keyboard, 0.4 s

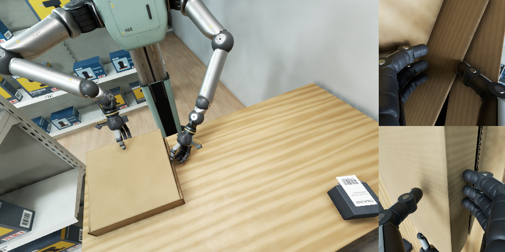R -404 644 492, 13 88 -46, -26 47 84, 56, tips 0 -37 145, 23 36 147, 0 37 147, -23 37 147. L -159 742 446, -52 63 -57, -43 -78 -46, 40, tips 0 30 145, 23 -28 147, 0 -28 147, -23 -28 146. Base. Camera 805, -9 74 66, 99 12 0

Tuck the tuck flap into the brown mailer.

R> f9 w1 k1 x2 middle 0 -1 0 ring 0 -2 0 L> x14
